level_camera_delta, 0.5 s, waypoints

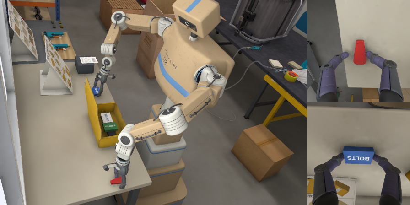R -141 1126 1410, -24 97 -10, 40 0 -92, 71, tips 0 -44 146, 0 44 147. L 69 1126 761, 0 100 -1, -45 1 89, 44, tips 0 26 146, 0 -34 147. Base. Camera 1942, 13 62 77, 98 -21 0

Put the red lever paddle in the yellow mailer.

R500501500500500500477t500525496i500465493 L499503501501500501465t500468487i500546481 B500500500
